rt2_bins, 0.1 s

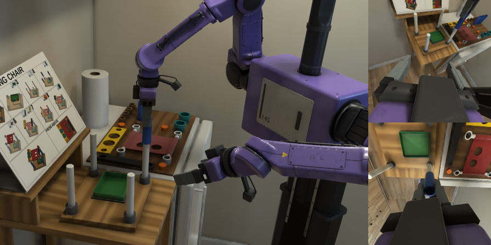R 400 -313 1107, 0 0 -100, -52 -86 0, 30. L 474 46 1139, 20 -79 -57, -97 -24 0, 94. Base. Camera 1059 784 1735, -53 -72 -44, -82 56 7

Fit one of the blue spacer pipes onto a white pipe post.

0 128 128 126 128 128 128 202 128 128 128 128 128 128 0 128 128 128
